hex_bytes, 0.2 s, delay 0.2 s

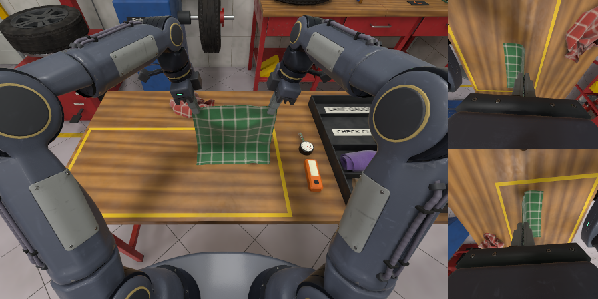R 142 425 483, -20 98 5, 0 5 -100, 2. L -87 422 481, 21 98 5, 0 -5 100, 2. Base. Head 0 52. Camera 616, 0 79 61, 100 0 0

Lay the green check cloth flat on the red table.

8287428B583E8017EFFFF8238A88B37DD801805FFF800800800800800
